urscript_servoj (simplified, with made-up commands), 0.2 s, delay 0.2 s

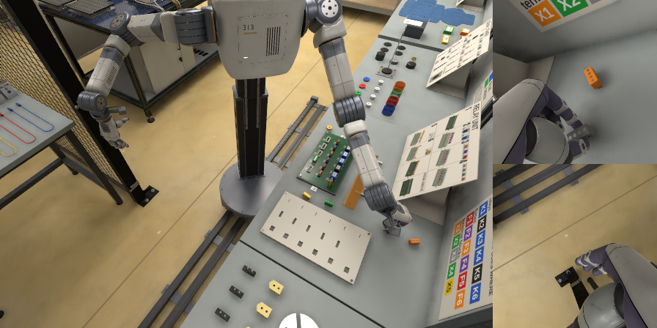R joints 107 134 -129 102 71 -75 -4, 62 -582 101, -66 24 -71, 67 -24 -71, 96, tips 15 -12 123, 21 106 124, 4 106 125, -13 107 122, -28 104 102. L joints 43 10 -19 40 -17 -82 95, 653 364 25, 0 0 -100, -10 -99 0, 2, tips 15 -33 124, 16 -57 126, 6 -44 72, -10 -40 64, -21 -39 58. Torso joints 819. Base. Camera 984 -191 910, -62 9 -78, 17 99 -2
right: servoj([1.8692, 2.3455, -2.2450, 1.7812, 1.2415, -1.3177, -0.0780])
right: rq_move(0)
right: set_thumb([0.015, -0.012, 0.123])
right: set_index([0.021, 0.106, 0.124])
right: set_middle([0.004, 0.106, 0.125])
right: set_ring([-0.013, 0.107, 0.122])
right: set_little([-0.028, 0.104, 0.102])
left: servoj([0.7579, 0.1783, -0.3402, 0.6992, -0.2916, -1.4273, 1.6496])
left: rq_move(249)
left: set_thumb([0.015, -0.033, 0.124])
left: set_index([0.016, -0.057, 0.126])
left: set_middle([0.006, -0.044, 0.072])
left: set_ring([-0.010, -0.040, 0.064])
left: set_little([-0.021, -0.039, 0.058])
set_torso([0.819])
set_base([0.000, 0.000, 0.0000])

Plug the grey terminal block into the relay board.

left: servoj([0.7470, 0.1881, -0.3352, 0.7549, -0.2878, -1.4659, 1.6314])
left: rq_move(255)
left: set_thumb([0.016, -0.048, 0.119])
left: set_index([0.019, -0.042, 0.120])
left: set_middle([0.006, -0.044, 0.069])
left: set_ring([-0.010, -0.040, 0.060])
left: set_little([-0.021, -0.039, 0.054])
set_base([0.000, 0.000, 0.0003])
